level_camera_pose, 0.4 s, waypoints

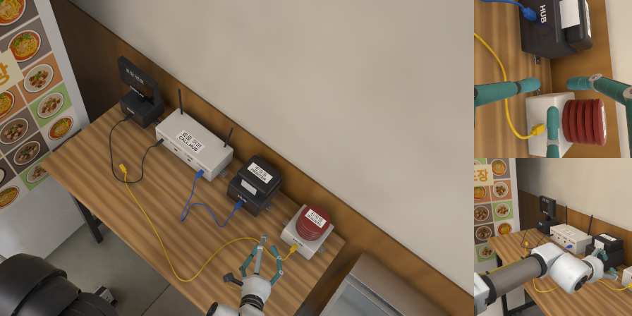R 209 1218 424, 25 38 89, 75 -66 7, 36, tips 0 -24 199, 21 13 200, -21 12 199. Base. Camera 1335, 9 86 51, 99 -10 0
R552805356525538589575434507036t500500500i500500500m500500500 B500500500

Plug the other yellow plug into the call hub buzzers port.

R518800373480553582568447550036
